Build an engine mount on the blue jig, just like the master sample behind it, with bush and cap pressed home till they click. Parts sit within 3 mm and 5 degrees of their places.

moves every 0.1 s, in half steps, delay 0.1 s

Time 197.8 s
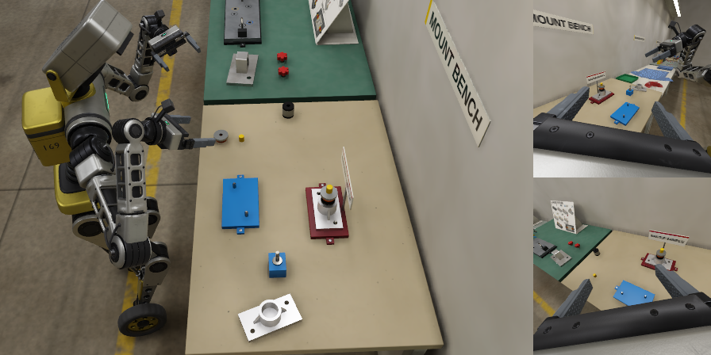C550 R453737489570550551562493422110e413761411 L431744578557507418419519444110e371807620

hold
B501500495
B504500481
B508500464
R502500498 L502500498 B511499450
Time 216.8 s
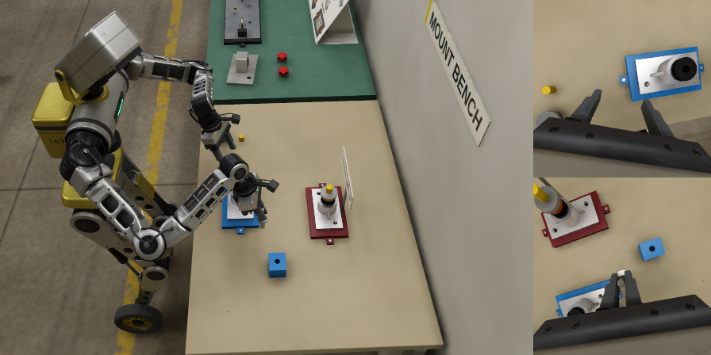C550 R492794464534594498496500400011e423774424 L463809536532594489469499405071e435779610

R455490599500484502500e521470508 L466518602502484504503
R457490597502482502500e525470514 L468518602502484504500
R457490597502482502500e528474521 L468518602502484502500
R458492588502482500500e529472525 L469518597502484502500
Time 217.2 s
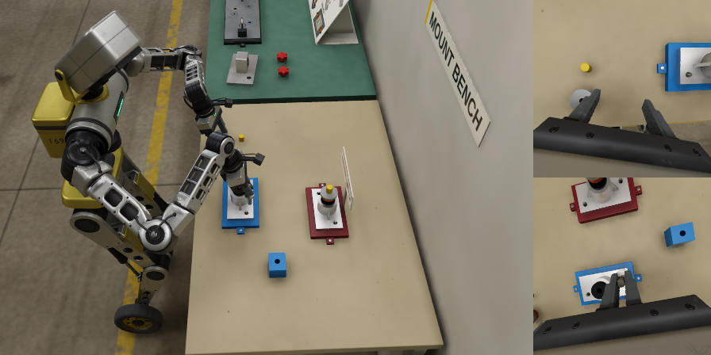C550 R483792482533594502507500400011e427770425 L457812556531595493480499402074e426778625

R465494576500484500500e524482524 L472516589500484504500
R475504555500488500500e518494522 L478512566500488504500
R485512534 L486506546502494502505
R493516515 L492504523502498500500
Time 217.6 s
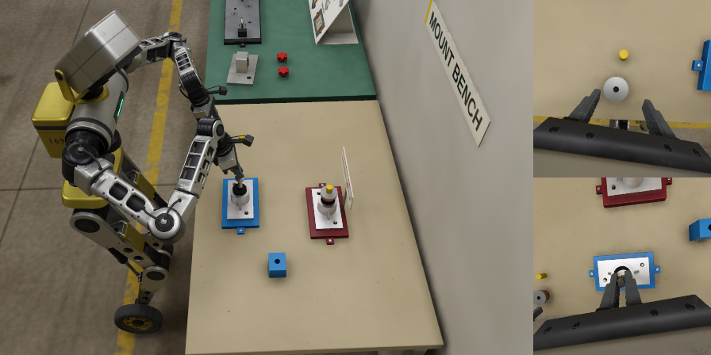C550 R476792497533594505518500402011e433766432 L451815574530595497490500401079e409773642

R498514504502498502500
L500500500500500500497
R500502498500500500500
R500500500
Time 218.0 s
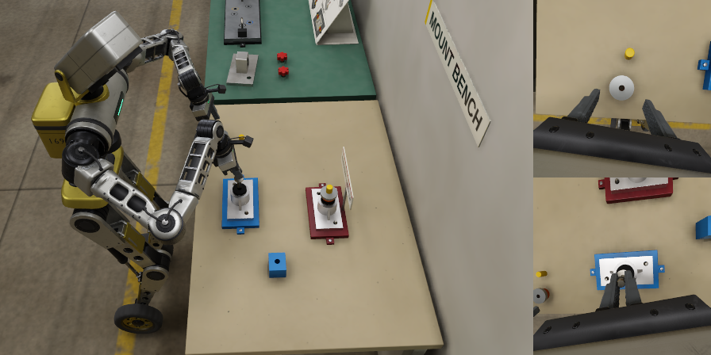C550 R476794498532594507518501402011e432767432 L450815574531595497490500401076e408773643

hold
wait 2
R500506498498500498500
R498514498
R498520498
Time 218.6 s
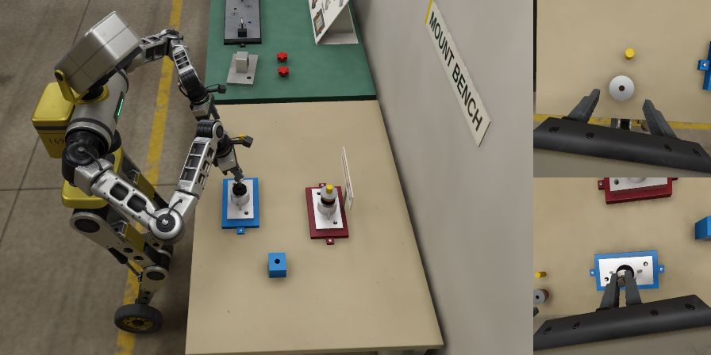C550 R476795498533594506518500402011e432767432 L450815574531595497490500401076e408773643

R500524498 L502504500
R500532500 L508518499500498500500
R500538500 L512534499
R500534500 L516548498
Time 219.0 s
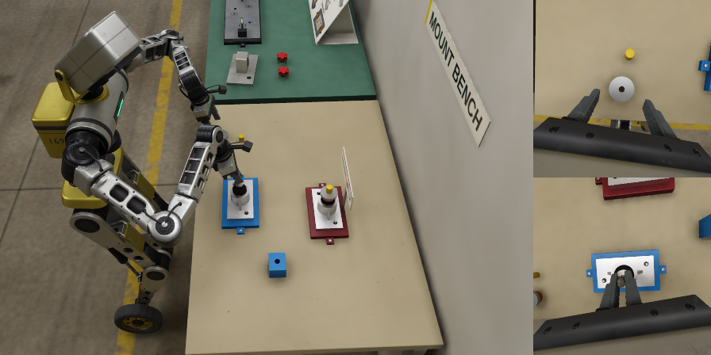C550 R475801498533594506518499402011e431770431 L451817574531595497491500400076e408773643

R498524500 L520554500
R500512500 L516546498
L510530499
L504514500
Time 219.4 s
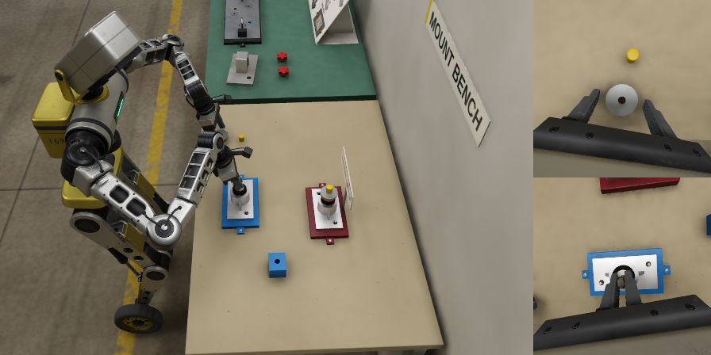C550 R475806498534594506518499402011e430772431 L455828574530595497491500400076e408778641

hold
L500500500
hold
R500502500500500500523 L500500500500500500460
L500500500500500500460
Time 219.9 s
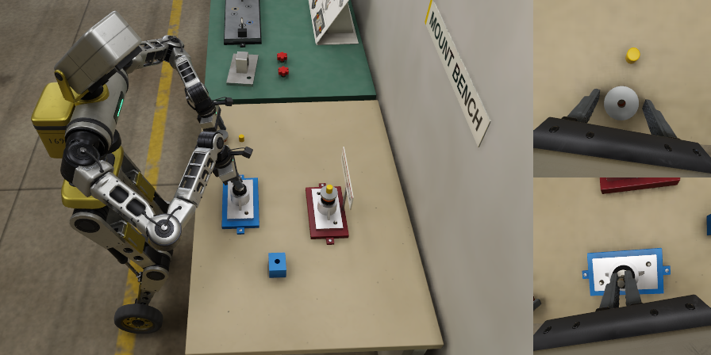C550 R475806498533594506518499402011e430772430 L455829574531595497491500400076e407778641

L500500500500500500460
L500500500500500500490
R500498500 L500498500500500502490
R500482500 L500482500500500502490
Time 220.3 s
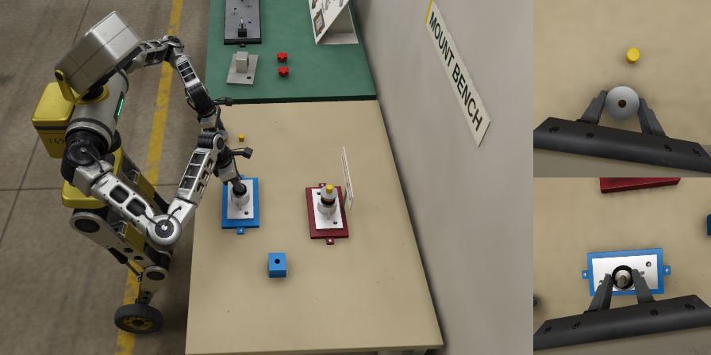C550 R475806498533594506518499402034e430772430 L455829574531595497491500400053e407778641

R500462500 L503460494500504500500
R500446498500502500500 L507442473500506498500
R499440490500506500504 L512432453500508500500
R497448468500510500500 L518434432502514500500
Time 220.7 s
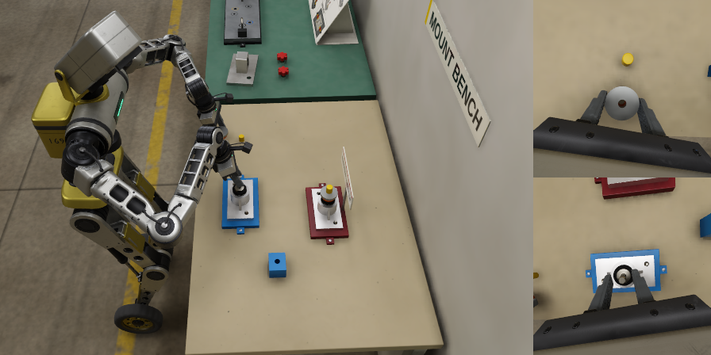C550 R475799498533594505518499402034e431769431 L456822572530595496488500401053e411777639

R493464444500514500505e482462460 L522444419502520500500e574494437
R491484425500520502500e467466447 L522454412500520500500
R490496413500526502504 L521460410498518500500
R489502407500526502500 L523462407498516500500
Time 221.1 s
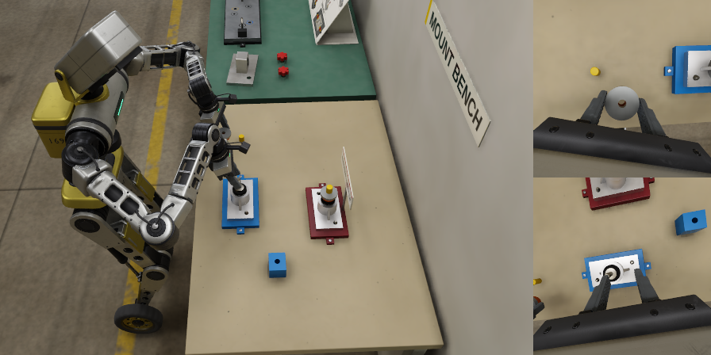C550 R474791487534594502507499400043e428762423 L460809555529595493476500403053e426776626

R489502403500524502504 L523462405500514498500
R488504401500522502500 L521462406500514498500e553460421
R488504401500522502504 L523464407500516500500e545454423
R486504401500522502500 L523462409500516500500e535464420
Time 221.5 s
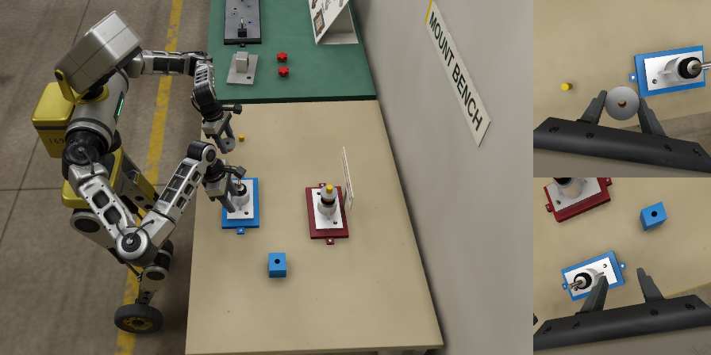C550 R472791465532595496488500401051e415761411 L465801534528595490465500406053e439771608

R487502403500522502504 L523464409498514498500
R489502407500520502500 L521464410498516498500
R490502417500518500500 L521468410500518500500
R492502436500514500500 L520476416500516500500
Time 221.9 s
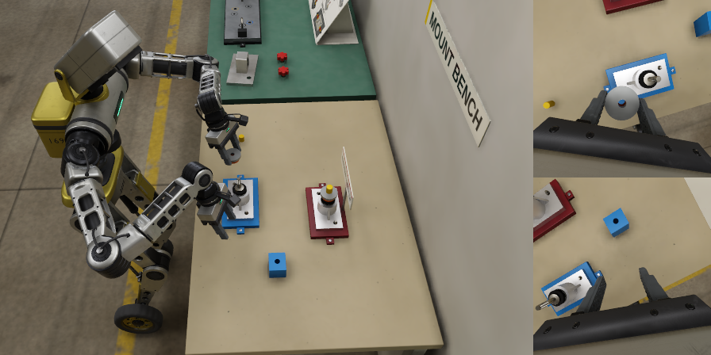C550 R469792444530595491472500404059e401757403 L471794514527595486454500411053e445764589

R494502458498510500500 L519488428498514498500
R498500480 L513506450498510498500
R500500496500502500504 L508518475500506498500
L503520490
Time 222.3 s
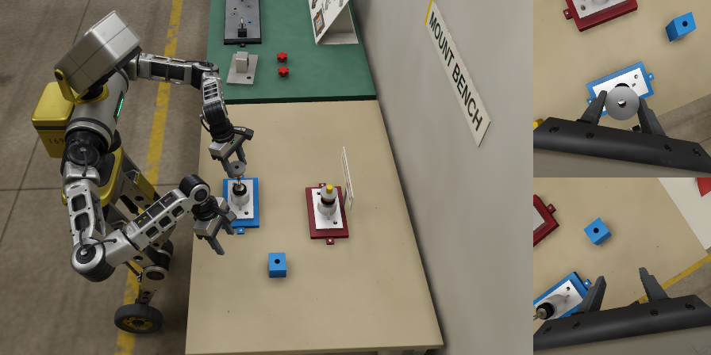C550 R468792434529595489465500406059e394755400 L475791499525595484445500417053e446760575

L502514498
R500500500500500500497 L500508500
hold
hold
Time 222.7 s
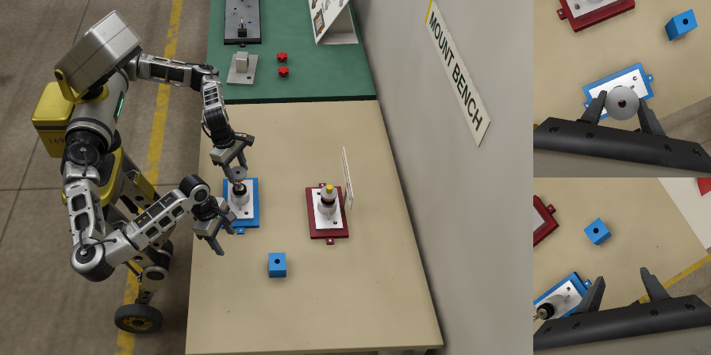C550 R468792434529595489464500407060e394755400 L475795497525595483444501417053e446761574

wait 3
L500506500
L500514500
L500522500
L500528500
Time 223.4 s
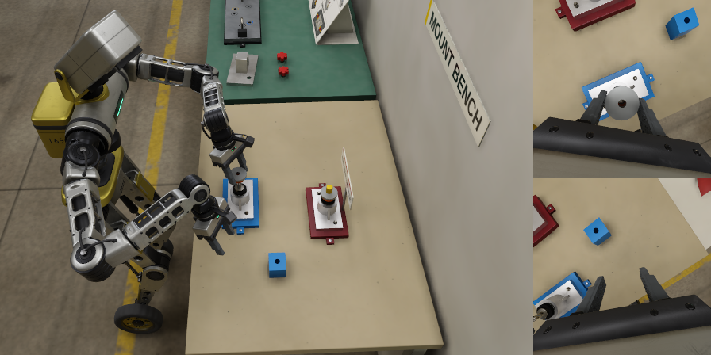C550 R468792434529595489464500407060e394755400 L475796497525595483444501417053e446762575

L500536500
L500540502
L500534502
L500524500
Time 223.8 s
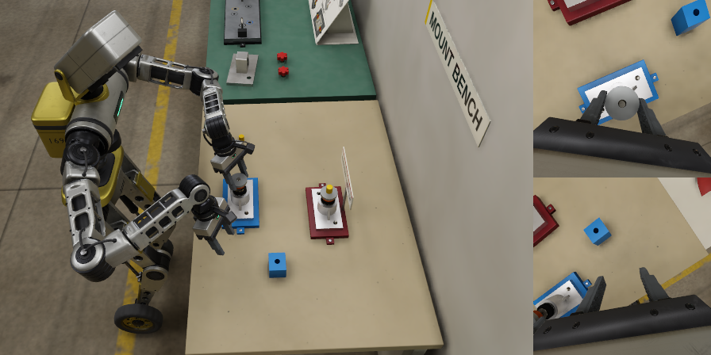C550 R468792434529595489464500407060e394755400 L475804497525595484444501417053e445766575

L500512500
hold
hold
L500502500500500502518
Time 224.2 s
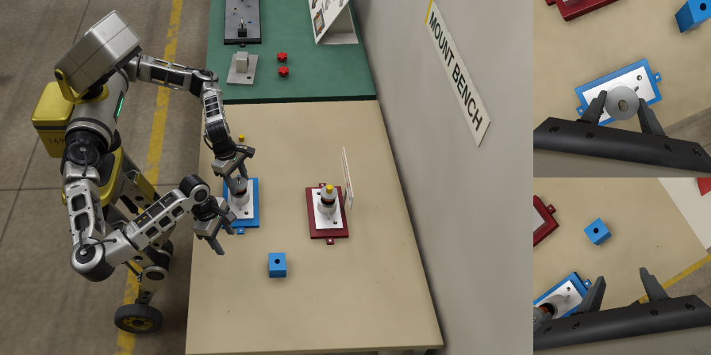C550 R468792434529595489464500407060e394755400 L475807497525595483444501417053e445767576

hold
hold
hold
L500488500
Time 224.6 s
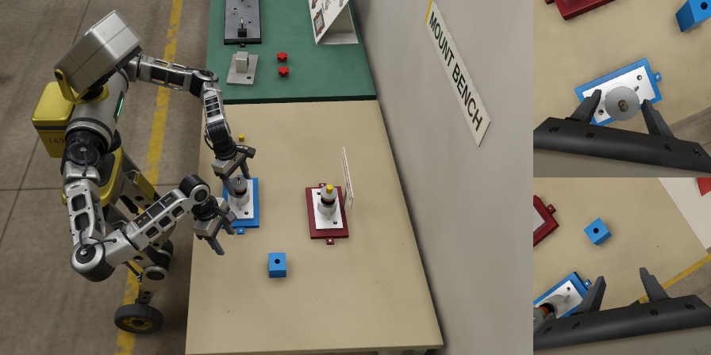C550 R468792434529595489464500407060e394755400 L475807497525595483444500417071e445767576

L500470500
L500452500
L500438502500498498500
L500444516500494500503
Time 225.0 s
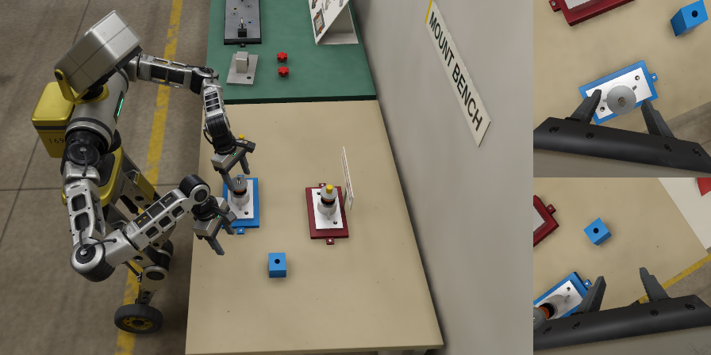C550 R468792434529595489464500407060e394755400 L475800497525595483444500417071e446764575

L498466540500492500500
L496492565500486500491
L494516585500480500500
L493530595500480500500e488534584
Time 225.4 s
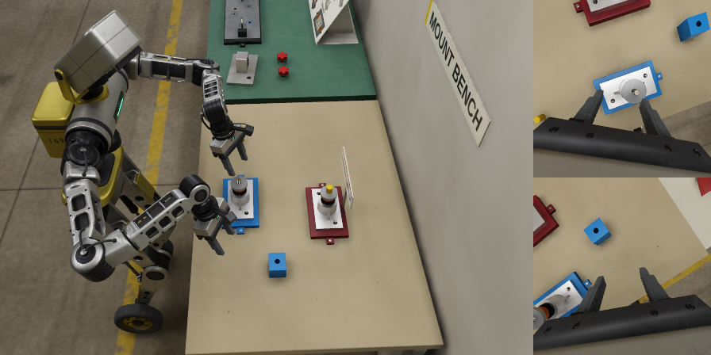C550 R468792434529595489464500407060e394755400 L474795511527595486453500412065e446763586

L493534597500482500497
L493534599500482500495
L492534599500482500500
L492534599500482500497
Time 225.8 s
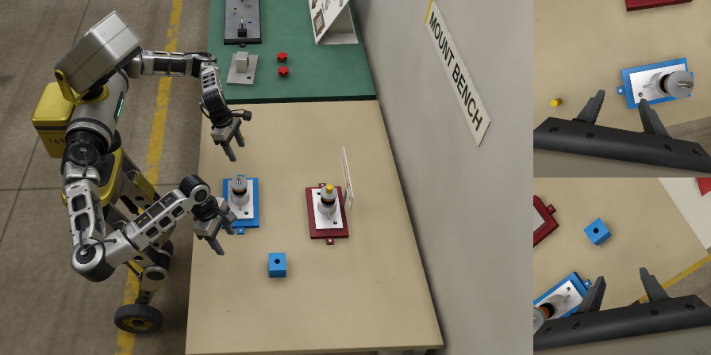C550 R468792434529595489464500407060e394756400 L472802532529595489466500406060e440769606

L493534597500482500500
L493534597500482500497
L492534599500482500500
L493532597500484500497
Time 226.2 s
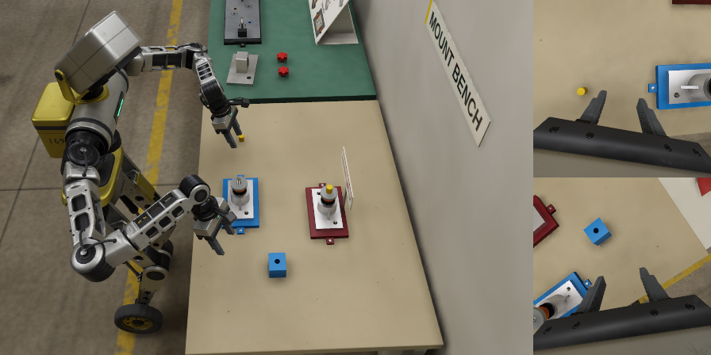C550 R468792434529595489464500407060e394756400 L471809551531595492478499403054e433772620

L493530591500484500500
L493526575500486500500
L495520553500490500500
L499510530
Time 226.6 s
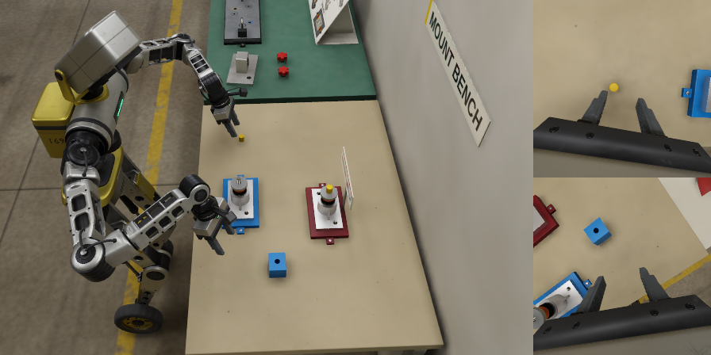C550 R468792434529595489464500407060e394756400 L469815570532595495489499401051e420772635

L499504512502498500500
hold
hold
hold
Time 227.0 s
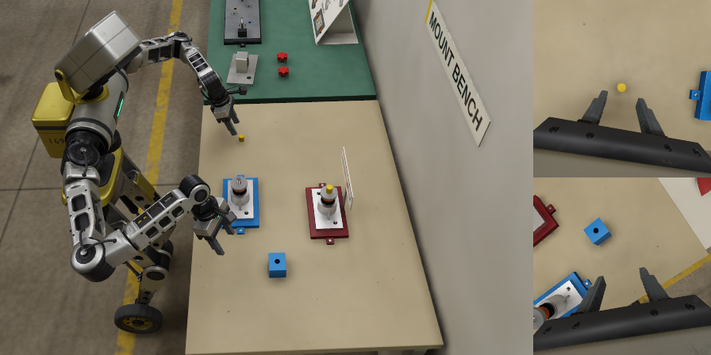C550 R468792434529595489464500407060e394756400 L469816572532595497490500401051e417772637

L508518501500500500494
L516536500500500500491
L520548500
L520552500
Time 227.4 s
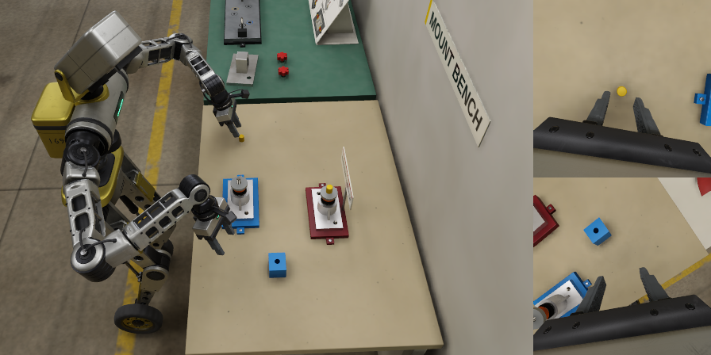C550 R468792434529595489464500407060e394756400 L472822572532595497490500401042e417774636

L516544498500498500500
L510530499
L504514500
L500504500
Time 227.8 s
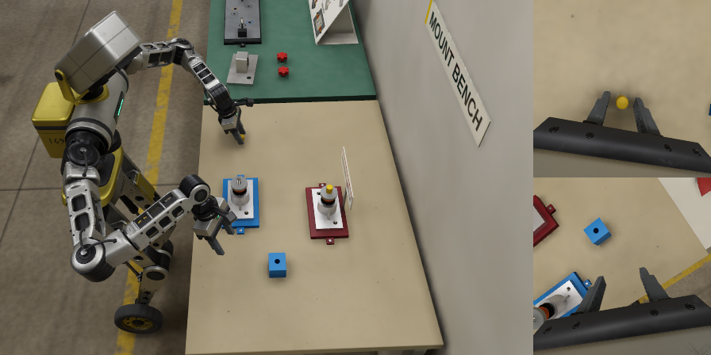C550 R468792434529595489464500407060e394756400 L474829572532595497491500400042e417777634

hold
hold
L500500500500500500460
L500500500500500500460
L500500500500500500463
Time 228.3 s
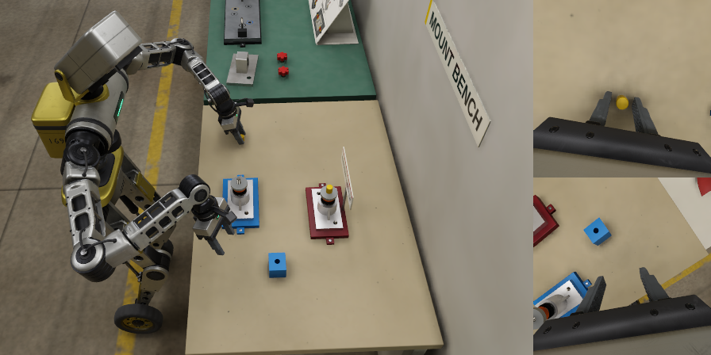C550 R468792434529595489464500407060e394756400 L474829572532595497491500400022e417777634

hold
L500490498500502500500
L500470496500504500500
L500446482500506500500
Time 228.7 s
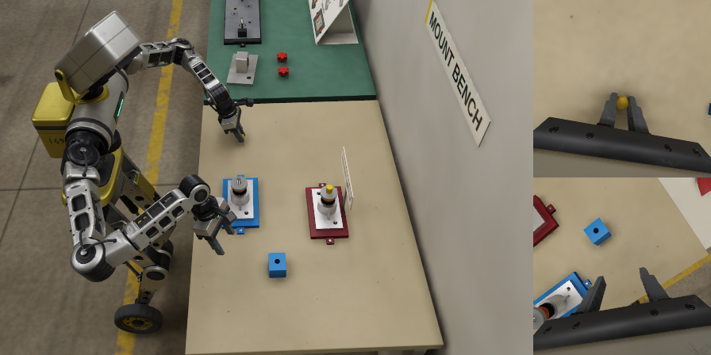C550 R468792434529595489464500407060e394756400 L474828572532595497490500401018e417777634

L502430458500508500500
L501430432500512500500
L500440414500520500500
L501448405500524500500
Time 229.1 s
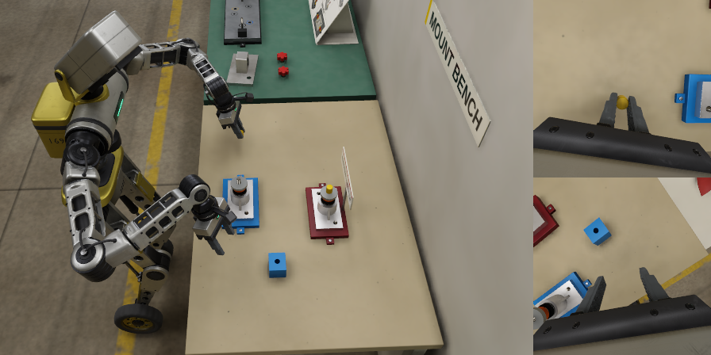C550 R468792434529595489464500407060e394756400 L474814561532595494482500402018e424774630

L503454401500520500500
L500458398500518500500e553480423
L500460398500516498500
L500460400500516498500
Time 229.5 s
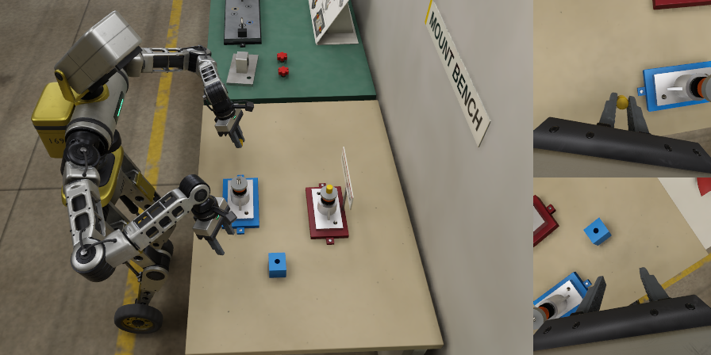C550 R468792434529595489464500407060e395756400 L475804539530595489467500406018e437771614

L500460400498516500500
L500460400498518500500
L500460400500518500500
L501466403500518498500
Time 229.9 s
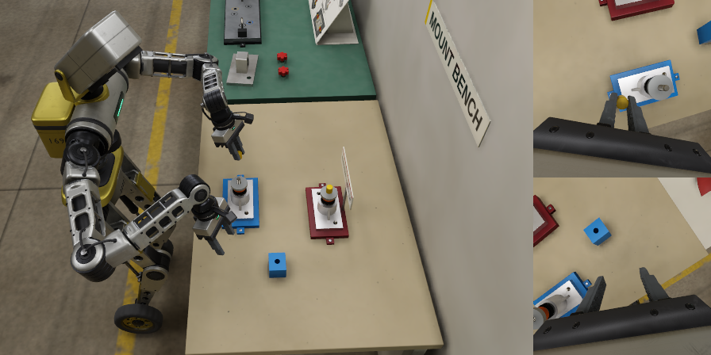C550 R468792434529595489464500407060e395756400 L475795516529595485455500411018e445765594

L499476410500518498500
L499494430498516500500
L500512456498510500500
L500520480
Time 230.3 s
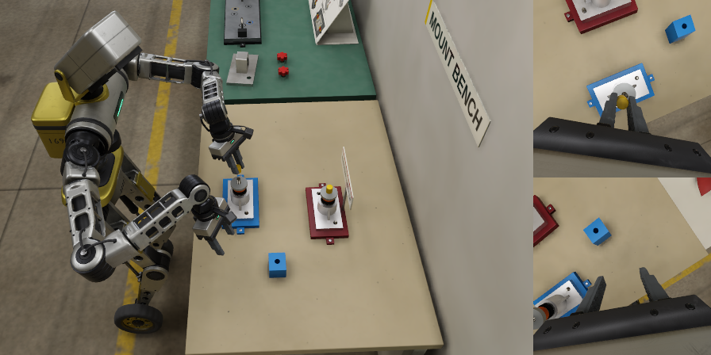C550 R468792434529595489464500407060e395756400 L475791499527595482444500417018e447760577

L501514492
L500508498500502500500
L500506500
L500506502
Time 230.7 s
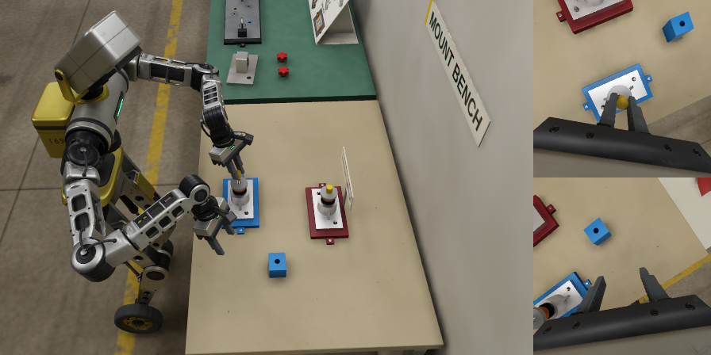C550 R468792434529595489464500407060e394756400 L475794497527595481443500418018e446761575

hold
hold
hold
L500508500
L502518500
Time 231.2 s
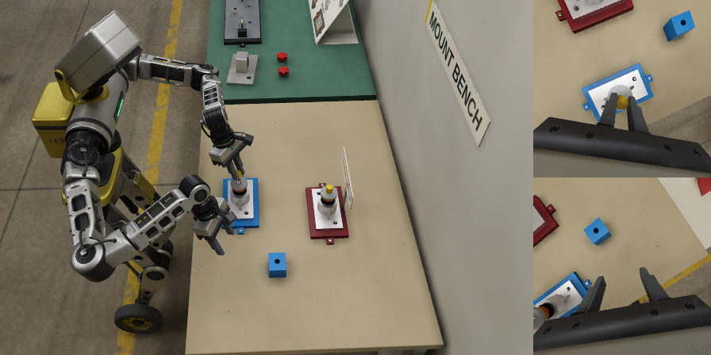C550 R468792434529595489464500407060e394756400 L475795497527595481443500418018e446762576

L502528500
L500532500
L500530500
L500526500
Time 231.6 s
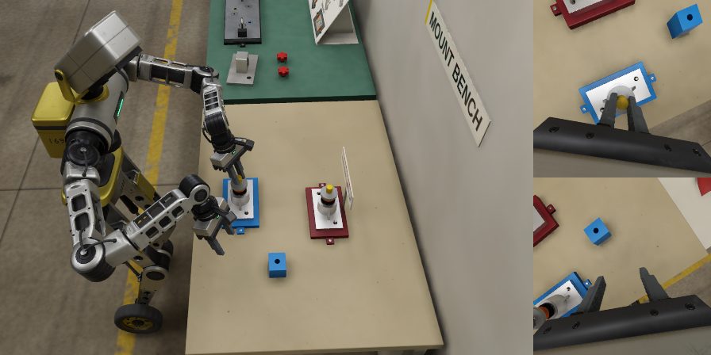C550 R468792434529595489464500407060e394756400 L475801497527595481443500418018e446764576

L500524500
L500522500
L500514500
L500506500
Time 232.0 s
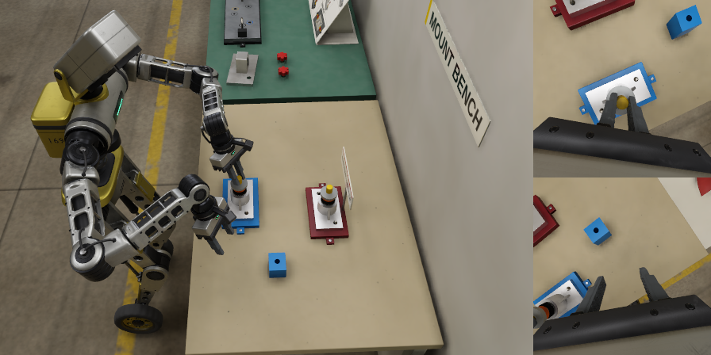C550 R468792434529595489464500407060e394756400 L475801497528594481443500418018e445765577

L500498500
L500492500
R500498500
L498492500
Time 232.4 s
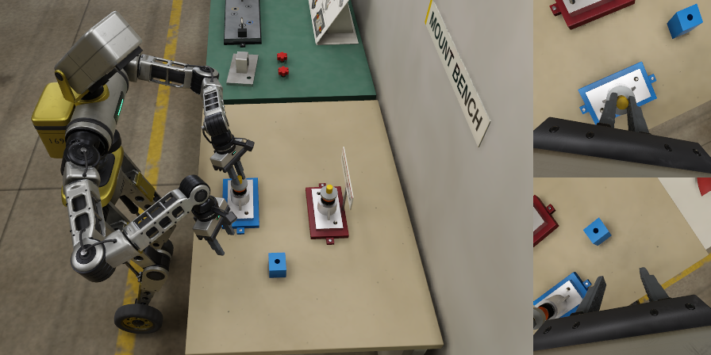C550 R468792434529595489464500407060e394756400 L475800497527595481443500418018e446764576

hold
hold
L500502500
L500506500500500500519
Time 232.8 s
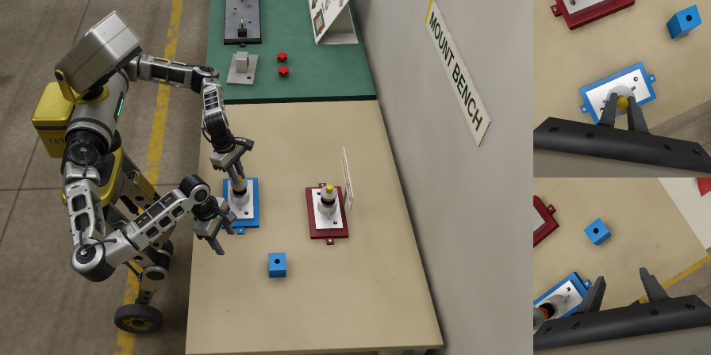C550 R468792434529595489464500407060e394756400 L475800497527595481443500418018e446764576

L498506500
hold
hold
L500498500
L500480500
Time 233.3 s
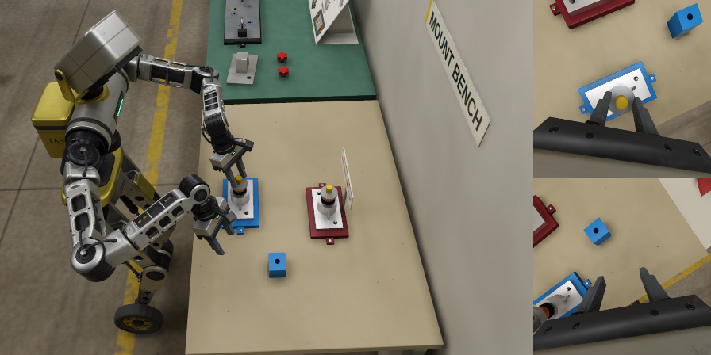C550 R468792434529595489464500407060e394756400 L475801497527595481443500418037e446765576

L498460502
L487446515
L475442535
L459450556
